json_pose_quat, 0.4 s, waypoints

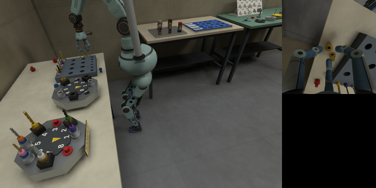R 367 -119 931, 0 1 -100, -1 100 1, 40, tips 0 -28 147, 24 14 147, -24 14 147. Base. Camera -53 1188 1437, -3 -77 -63, -100 8 -5
{"arm": {"position": [0.367, -0.119, 0.931], "rotation": [0.001, 0.006, -1.000, -0.003], "gripper": 0.040, "thumb": [0.000, -0.028, 0.147], "index": [0.024, 0.014, 0.147], "middle": [-0.024, 0.014, 0.147]}, "base": [0.000, 0.000, 0.000]}

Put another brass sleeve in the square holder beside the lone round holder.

{"arm": {"position": [0.367, -0.120, 0.896], "rotation": [0.001, 0.006, -1.000, -0.001], "thumb": [0.000, -0.027, 0.147], "index": [0.025, 0.014, 0.147], "middle": [-0.025, 0.014, 0.147]}}
